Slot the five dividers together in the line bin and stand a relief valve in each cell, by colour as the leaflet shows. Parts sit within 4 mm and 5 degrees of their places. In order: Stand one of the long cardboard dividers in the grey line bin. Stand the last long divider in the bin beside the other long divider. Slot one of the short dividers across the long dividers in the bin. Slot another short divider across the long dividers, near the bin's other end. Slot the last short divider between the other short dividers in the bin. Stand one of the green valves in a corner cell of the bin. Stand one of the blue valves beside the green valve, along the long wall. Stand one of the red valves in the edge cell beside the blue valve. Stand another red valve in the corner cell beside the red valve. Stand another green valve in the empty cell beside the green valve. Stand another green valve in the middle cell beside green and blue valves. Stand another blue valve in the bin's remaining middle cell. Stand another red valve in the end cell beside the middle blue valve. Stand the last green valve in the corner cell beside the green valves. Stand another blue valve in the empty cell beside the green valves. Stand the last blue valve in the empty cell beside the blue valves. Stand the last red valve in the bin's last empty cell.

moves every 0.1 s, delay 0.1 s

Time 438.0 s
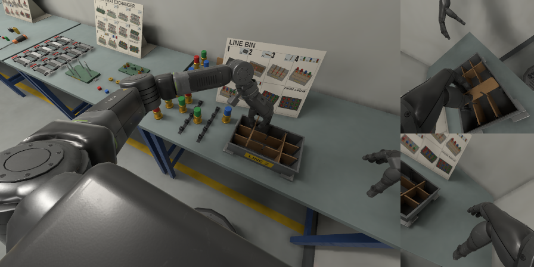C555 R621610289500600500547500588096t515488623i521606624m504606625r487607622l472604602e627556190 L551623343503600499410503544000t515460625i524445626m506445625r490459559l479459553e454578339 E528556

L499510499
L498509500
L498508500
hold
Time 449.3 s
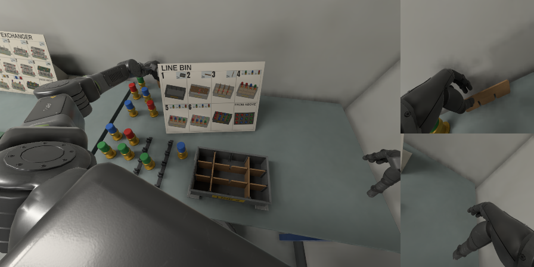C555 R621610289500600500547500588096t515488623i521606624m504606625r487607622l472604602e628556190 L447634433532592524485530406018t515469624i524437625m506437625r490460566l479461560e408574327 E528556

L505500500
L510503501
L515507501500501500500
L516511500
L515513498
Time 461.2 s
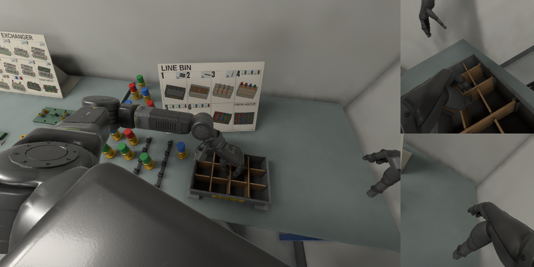C555 R621610289500600500547500588096t515488623i521606624m504606625r487607622l472604602e628556190 L525642301503596473404510524004t515464624i523444625m507446626r490458559l478459554e424588329 E528556

L499492500t500508500i500492500m500490500r500500502l500500502
L498485501t500513500i500487500m500485500r500500503
L497473505501497499500t500514500i500485500m500483500r500499503e494486506
L496463511503492499500r500500502l500500502
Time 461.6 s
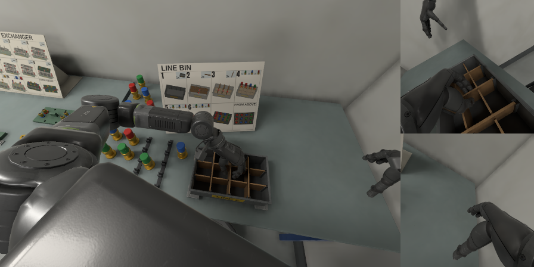C555 R621610289500600500547500588096t515488623i521606624m504606625r487607622l472604602e628556190 L525638302504596474403510524026t515474625i523433626m507433626r490458562l478459556e423586330 E528556

L494458524507486498500r500500502
L491458534511481497500r500500502
L489460542513479497500r500500502l500501501
L488462544513478497500
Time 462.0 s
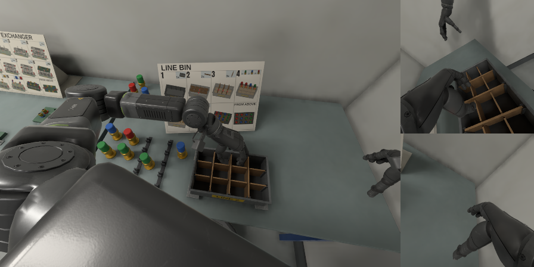C555 R621610289500600500547500588096t515488623i521606624m504606625r487607622l472604602e628556190 L523622312511598486401512505041t515481625i523426625m507425626r490458564l478459557e415577331 E528556

L487465545512478499500r500501501
L486466546511478500500l501500501
L483467546509478502500r500501501
L480468546507477503500l501501501
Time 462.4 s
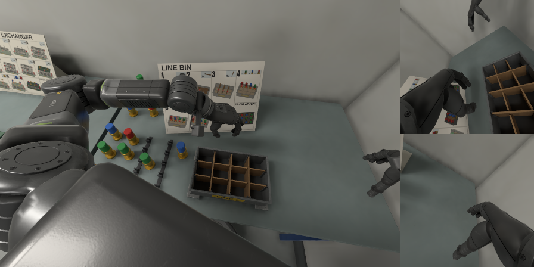C555 R621610289500600500547500588096t515488623i521606624m504606625r487607622l472604602e628556190 L518608331513599505404514478041t515481625i523425625m507425626r490459565l478460558e410570330 E528556

L477469545504477504500
L475469546502477504500
L473470545501477504500
L471472544500477504500
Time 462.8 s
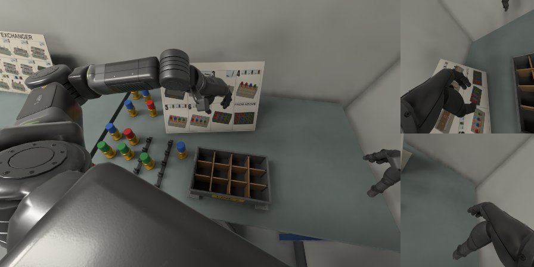C555 R621610289500600500547500588096t515488623i521606624m504606625r487607622l472604602e628556190 L509596350506599513414512450041t515481625i523425625m507425626r490460566l479461559e407564331 E528556

L470473543498478504500e495483501
L468472544496478503500
L467473544495477502500
L466475544495477502500
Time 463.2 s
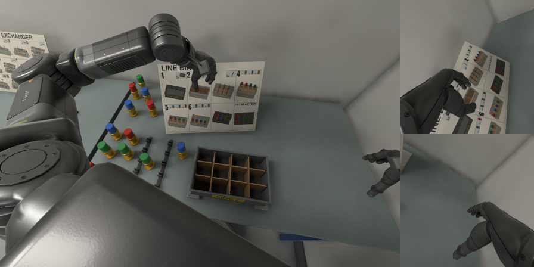C555 R621610289500600500547500588096t515488623i521606624m504606625r487607622l472604602e628556190 L497586367498600510434506425041t515481625i523425625m507425626r490460566l479461559e406558331 E528556

L464479544495477501500
L462482543496478500500
L459487542496478500500
L458492541497478500500
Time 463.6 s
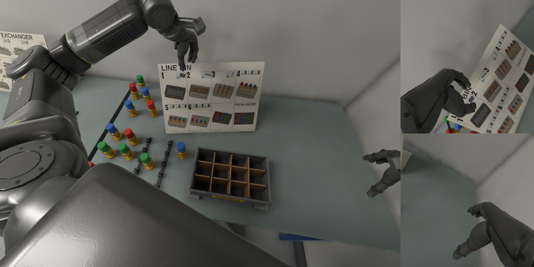C555 R621610289500600500547500588096t515488623i521606624m504606625r487607622l472604602e628556190 L483578384495600501459499409041t515481625i523425625m507425626r490460566l479461559e406555331 E528556

L456497541498478499500
L455501541498478499500e498496499
L454507539499480499500e497498498
L454512537500481499500e497500498
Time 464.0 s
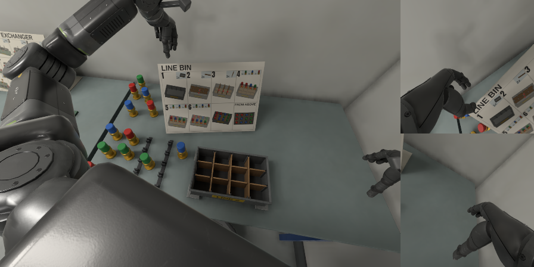C555 R621610289500600500547500588096t515488623i521606624m504606625r487607622l472604602e628556190 L466578400497600496488495401041t515481625i523425625m507425626r490460566l479461559e406554331 E528556

L454518534501482499500e496503497
L454523531501483499500e496504497
L455527528502485500500
L456530526503486500500
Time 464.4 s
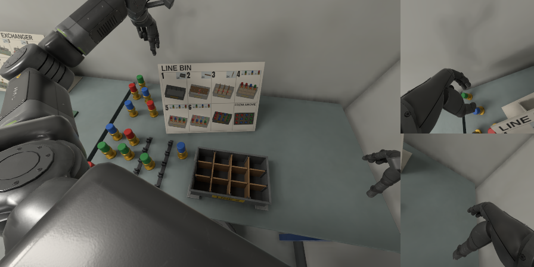C555 R621611289500600500547500588096t515488623i521606624m504606625r487607622l472604602e628556190 L448586414500600495512495401041t515481625i523425625m507425626r490460566l479461559e405556330 E528556

L458532525503485500500
L459534525503485500500
L461536524502485500500
L463538523502485501500
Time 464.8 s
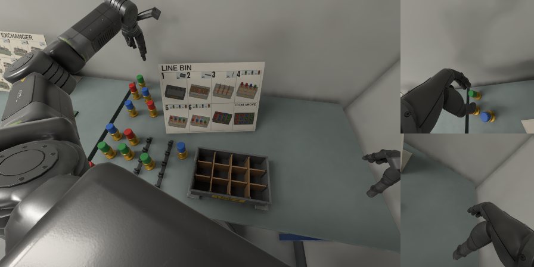C555 R621610289500600500547500588096t515488623i521606624m504606625r487607622l472604602e628556190 L431599424501600498532498405041t515481625i523425625m507425626r490460566l479461559e406560330 E528556

L467542521502484501500
L473544517502484501500
L482540511501486501500
L491532506501489501500
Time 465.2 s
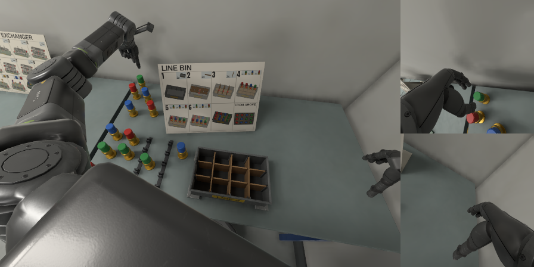C555 R621610289500600500547500588096t515488623i521606624m504606625r487607622l472604602e628556190 L418615432501600499551499414041t515481625i523425625m507425626r490460566l479461559e415565334 E528556

L497523502501493501500
L500514500
L500506499
L500501499
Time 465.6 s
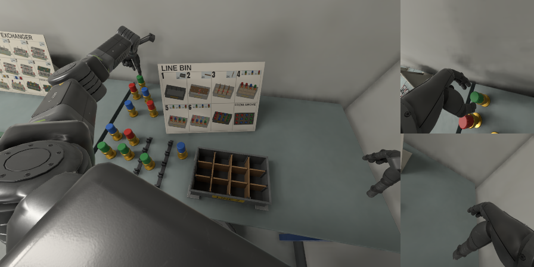C555 R621611289500600500547500588096t515488623i521606624m504606625r487607622l472604602e628556190 L417624434500600500558500419041t515481625i523425625m507425626r490460566l479461559e418568335 E528556

hold
hold
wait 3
L501498498
L502498498
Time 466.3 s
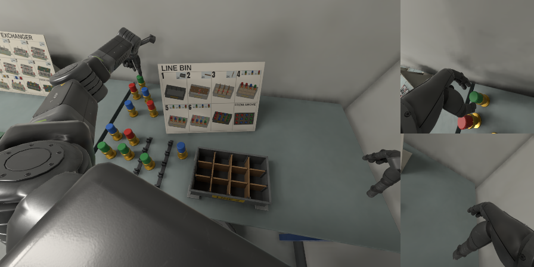C555 R621611289500600500547500588096t515488623i521606624m504606625r487607622l472604602e628556190 L417624434500600500558500419041t515481625i523425625m507425626r490460566l479461559e418568335 E528556

hold
hold
hold
L498506499
L497513498
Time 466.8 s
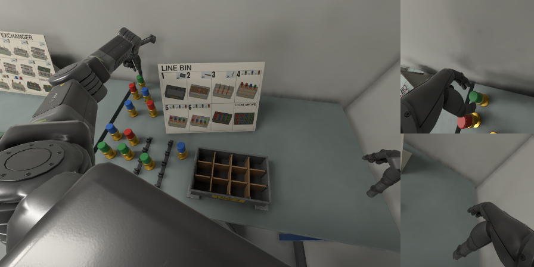C555 R621610289500600500547500588096t515488623i521606624m504606625r487607622l472604602e628556190 L417625433500600500558500419041t515481625i523425625m507425626r490460566l479461559e418568335 E528556

L498517498
L499516499
L500513499
L500510499
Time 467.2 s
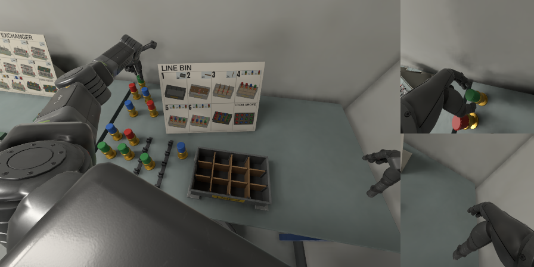C555 R621610289500600500547500588096t515488623i521606624m504606625r487607622l472604602e628556190 L416632433500600500558500419041t515481625i523425625m507425626r490460566l479461559e421571335 E528556

hold
hold
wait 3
Lt500494500i500506500m500506500
Lt500488500i500511500m500512500
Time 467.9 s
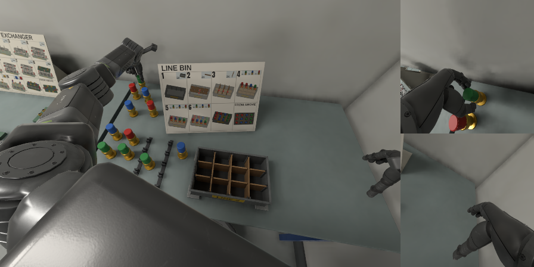C555 R621610289500600500547500588096t515488623i521606624m504606625r487607622l472604602e628556190 L417633433500600500558500419039t515480625i523427626m507426626r490460566l479461559e421571335 E528556

Lt500492499i500504500m499504499r500500499
Lt500499500i500502500m500501500r501500500
L500499498t501491498i499506499m500506498r500500499
Lt502479494i499513497m500513496r500500497l500500498
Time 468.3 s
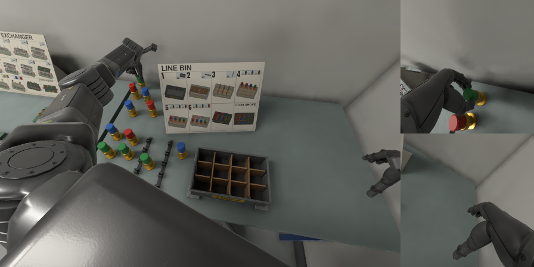C555 R621611289500600500547500588096t515488623i521606624m504606625r487607622l472604602e628556190 L417633433500600500558500419027t515474624i523432626m507431625r490460566l479461559e421571335 E528556

Lt503468488i498517494m499517493l501500497
Lt503470488i498515495m499515494r500500497
Lt502471489m499515494r500500497l501499498
Lt502472490r500500497l500500498
L500495499t502474491i498513496m499514495r500500497l500500498
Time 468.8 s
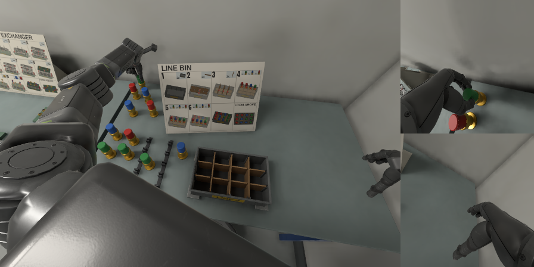C555 R621611289500600500547500588096t515488623i521606624m504606625r487607622l472604602e628556190 L417634433500600500558500419024t515473624i524434625m506433625r490460561l479460556e421571335 E528556

L499488500t502476492m499513496r500500497l500500498e496492501
L500477500500503500500t502477493i499511497m500512496l500499498
L500465499500506500500t501479494m500511496r500499498l500499498
L501453496500510500500t501481494i499510497l500499498
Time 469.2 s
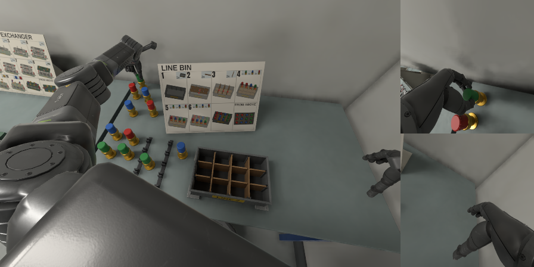C555 R621610289500600500547500588096t515488623i521606624m504606625r487607622l472604602e628556190 L417628433500600500556500417024t515473624i524434625m506433626r490460558l479460553e417567334 E528556

L502442494500513500500t501482494i498509497m500510496
L505437491499515501500t501483495i498508498m500509497r499499499l500499499
L509437487498516502500t501482495
L514440481497516504500t501479494i499510497m500511496r500499499
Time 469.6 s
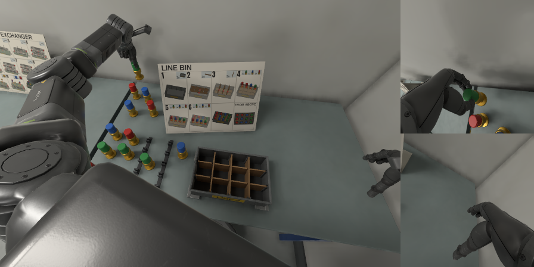C555 R621610289500600500547500588096t515488623i521606624m504606625r487607622l472604602e628556190 L418607431499600499541500409025t515473624i524434625m506433626r490459557l478459551e408560331 E528556

L518445474496515506500r500498499
L523452466495516507500e483483490
L526459459494518506500
L529466454492521503500
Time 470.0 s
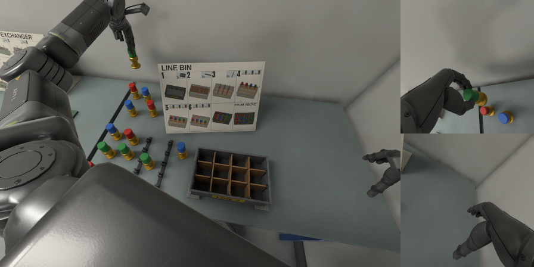C555 R621610289500600500547500588096t515488623i521606624m504606625r487607622l472604602e628556190 L425587420490599496520498402024t515473624i524435625m507433626r490457556l478458551e401554327 E528556

L531471451490524501500
L532475451489526500500
L533478452488527499500t502480494i498509497m499510496
L535482453487527498500
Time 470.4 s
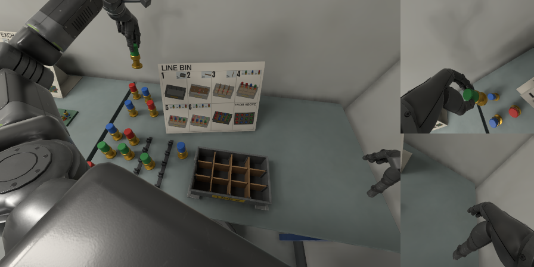C555 R621610289500600500547500588096t515488623i521606624m504606625r487607622l472604602e628556190 L436576402485598488488486402024t515473624i524435625m507433626r490457556l478458551e397551324 E528556

L540487453489526498500
L543493454491525499500
L546498454494523499500t502478493i498510497m500511495e503498503
L548501456496522499500
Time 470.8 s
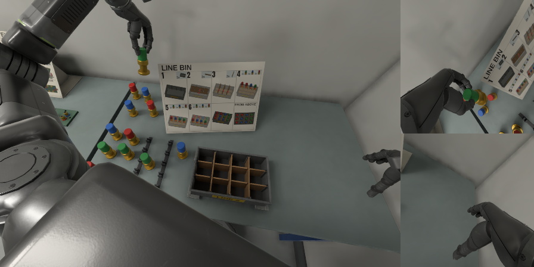C555 R621610289500600500547500588096t515488623i521606624m504606625r487607622l472604602e628556190 L451572384480596481456474414024t515473624i524435625m506433626r490457556l478458551e397550324 E528556

L549503457497520498500
L549507459498519497500t502477493i498511497m500511496
L549509460499518497500
L550510461500517497500m500512496
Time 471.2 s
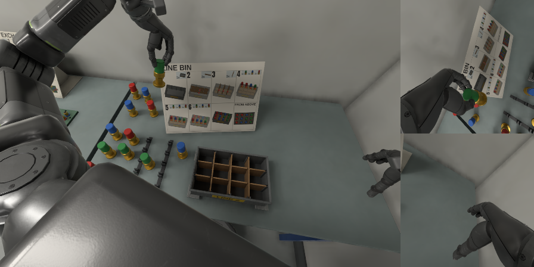C555 R621610289500600500547500588096t515488623i521606624m504606625r487607622l472604602e628556190 L469575368477596485434473430024t515473624i524434625m506433625r490457556l478458551e400552327 E528556

L550510462501516496500
L550511463501516496500
L549511463501516495500e523507514
L549512463501515495500t502479494m500511496
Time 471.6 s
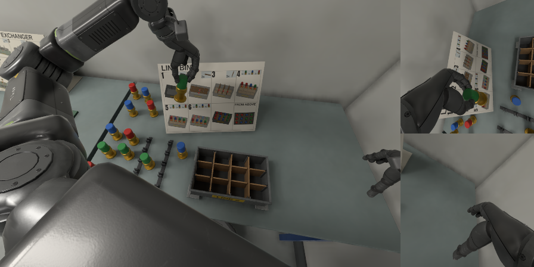C555 R621610289500600500547500588096t515488623i521606624m504606625r487607622l472604602e628556190 L489579353479597491419478446024t515473624i524434625m506433626r490457556l478458551e409555333 E528556

L549513464501515495500
L549514465501515495500
L549515464501515494500
L548515465501515494500t502480494i499510497
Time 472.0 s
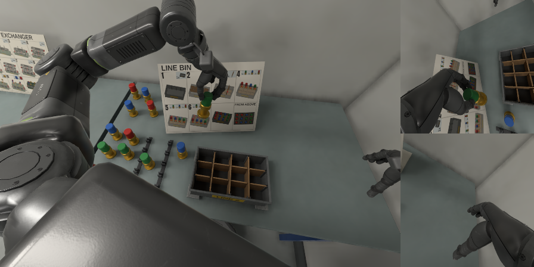C555 R621610289500600500547500588096t515488623i521606624m504606625r487607622l472604602e628556190 L509585339484599497408484464024t515473624i523434625m507433626r490457556l478458551e422560339 E528556

L548516465500515494500
L547516466500515494500
L547518466500515494500m499510496
L547520466500516494500e541515502
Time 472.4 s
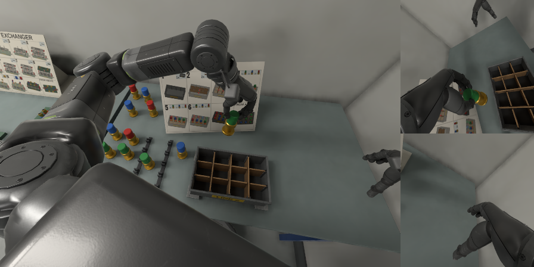C555 R621610289500600500547500588096t515488623i521606624m504606625r487607622l472604602e628556190 L528592326491600500402491484024t515473624i524434625m507433626r490457556l478458551e439568341 E528556

L546522468500516495500e541517499
L541524471499516495500e536519496
L534527475499515495500e529521493
L524526482499512496500
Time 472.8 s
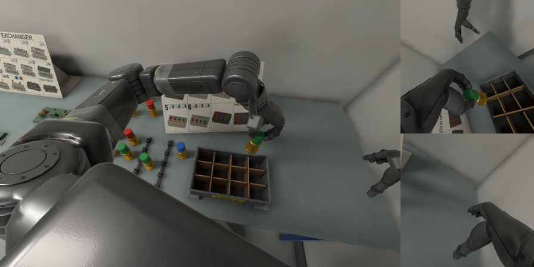C555 R621610289500600500547500588096t515488623i521606624m504606625r487607622l472604602e627556190 L546602314497600500400497506024t515473624i524435625m506433626r490457556l478458551e453575340 E528556

L512521491500508498500
L503516497500505499500
L499511500
L499506500
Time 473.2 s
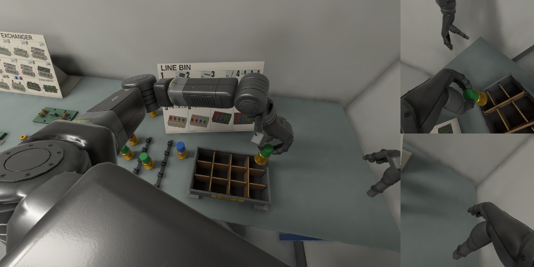C555 R621610289500600500547500588096t515488623i521606624m504606625r487607622l472604602e627556190 L551610310500600500401500517024t515473624i524435625m506433626r490457556l478458551e455579338 E528556

L499502500
hold
hold
hold
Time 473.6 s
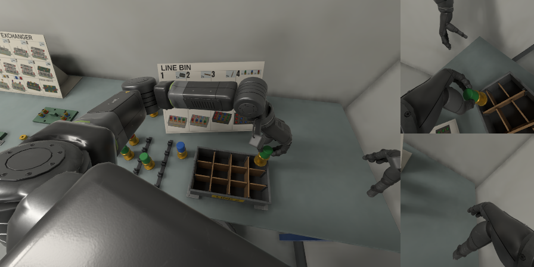C555 R621610289500600500547500588096t515488623i521606624m504606625r487607622l472604602e627556190 L552612310500600500401500517024t515473624i524435625m506433626r490457556l478458551e455579338 E528556

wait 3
L497498500
hold
L497499500
hold
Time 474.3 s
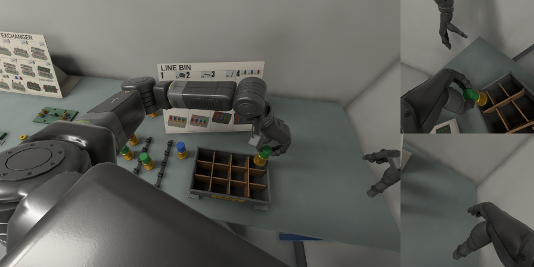C555 R621610289500600500547500588096t515488623i521606624m504606625r487607622l472604602e627556190 L551612310500600500401500517024t515473624i524435625m506433626r490457556l478458551e454579338 E528556

hold
hold
L499506499502500499500
L499517499503500499500
L498530499
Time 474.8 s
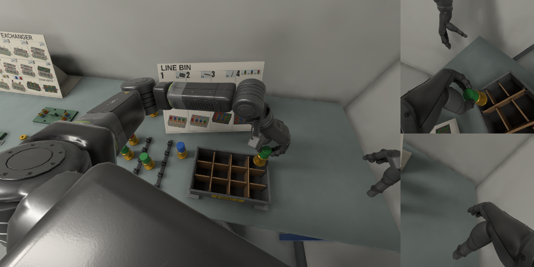C555 R621610289500600500547500588096t515488623i521606624m504606625r487607622l472604602e627556190 L551615310500600502401500517024t515473624i524435625m506433626r490457556l478458551e454581338 E528556

L498537500
L498535500
L499527499
L499518499
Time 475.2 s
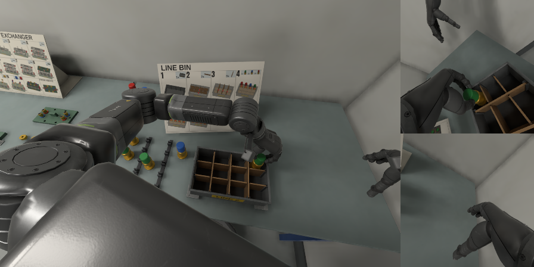C555 R621610289500600500547500588096t515488623i521606624m504606625r487607622l472604602e627556190 L551628310500600502401500517024t515473624i524435625m506433626r490457556l478458551e452587334 E528556

L499511499
L499504500
hold
hold
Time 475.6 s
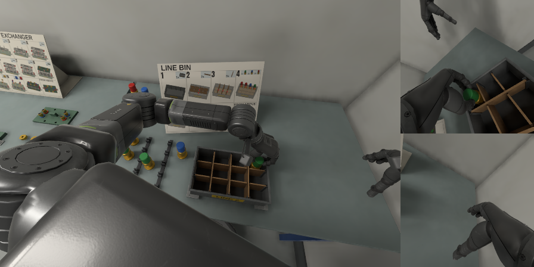C555 R621610289500600500547500588096t515488623i521606624m504606625r487607622l472604602e627556190 L551632310501600502401500517024t515473624i524435625m506433626r490457556l478458551e452589334 E528556

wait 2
L499499500t500490498i499505499m500505499
Lt501500500i500501500m500501500
Lt500501500i500499500m500499500
L498498500t500501500i500498500m500498500
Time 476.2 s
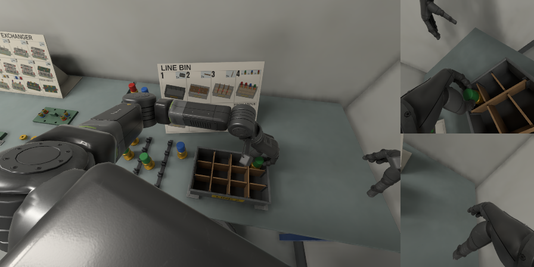C555 R621610289500600500547500588096t515488623i521606624m504606625r487607622l472604602e627556191 L551632310501600502401500517027t516475625i524434626m506432626r490457556l478458551e452589334 E528556

L498492500t500501500i500498500m500498500
L498484501t500502500i500497500m500497500
L495470504500499500500t500506500i500493500m500494500r500502503l500501503
L490460509499498500500r500501503
